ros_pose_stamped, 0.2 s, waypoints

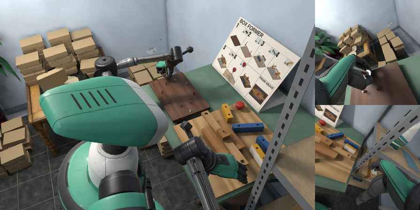R 381 -104 1005, 0 0 -100, 100 0 0, 96, tips 15 -12 123, 21 106 124, 4 106 125, -13 107 122, -28 104 102. L 372 616 844, 0 0 -100, 44 -90 0, 17, tips 15 -32 123, 24 -63 124, 6 -65 124, -10 -41 63, -21 -39 57. Base. Camera 165 -477 1743, 9 70 -71, 98 -20 -8
right_pose: {position: {x: 0.3810, y: -0.1040, z: 1.0054}, orientation: {x: 0.707, y: 0.707, z: -0.001, w: 0.000}}
right_gripper: {position: 0.0960}
right_thumb: {thumb_x: 0.0149, thumb_y: -0.0120, thumb_z: 0.1231}
right_index: {index_x: 0.0211, index_y: 0.1057, index_z: 0.1242}
right_middle: {middle_x: 0.0040, middle_y: 0.1062, middle_z: 0.1253}
right_ring: {ring_x: -0.0125, ring_y: 0.1067, ring_z: 0.1216}
right_little: {little_x: -0.0282, little_y: 0.1044, little_z: 0.1022}
left_pose: {position: {x: 0.3716, y: 0.6157, z: 0.8436}, orientation: {x: -0.975, y: -0.224, z: 0.001, w: 0.001}}
left_gripper: {position: 0.0166}
left_thumb: {thumb_x: 0.0152, thumb_y: -0.0321, thumb_z: 0.1232}
left_index: {index_x: 0.0236, index_y: -0.0626, index_z: 0.1242}
left_middle: {middle_x: 0.0055, middle_y: -0.0649, middle_z: 0.1242}
left_ring: {ring_x: -0.0098, ring_y: -0.0406, ring_z: 0.0633}
left_little: {little_x: -0.0206, little_y: -0.0390, little_z: 0.0568}
base: {forward: 0.0000, left: 0.0000, turn_left: 0.000}

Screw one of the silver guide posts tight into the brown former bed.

right_pose: {position: {x: 0.3809, y: -0.1041, z: 1.0054}, orientation: {x: 0.707, y: 0.707, z: 0.000, w: 0.000}}
right_index: {index_x: 0.0211, index_y: 0.1056, index_z: 0.1243}
right_ring: {ring_x: -0.0126, ring_y: 0.1067, ring_z: 0.1216}
left_pose: {position: {x: 0.3705, y: 0.6153, z: 0.8432}, orientation: {x: -0.976, y: -0.219, z: 0.001, w: 0.001}}
left_gripper: {position: 0.0010}
left_thumb: {thumb_x: 0.0182, thumb_y: -0.0582, thumb_z: 0.1132}
left_index: {index_x: 0.0222, index_y: -0.0513, index_z: 0.1211}
left_middle: {middle_x: 0.0055, middle_y: -0.0499, middle_z: 0.1192}
left_ring: {ring_x: -0.0099, ring_y: -0.0406, ring_z: 0.0612}
left_little: {little_x: -0.0201, little_y: -0.0393, little_z: 0.0547}
base: {forward: 0.0000, left: 0.0001, turn_left: 0.000}
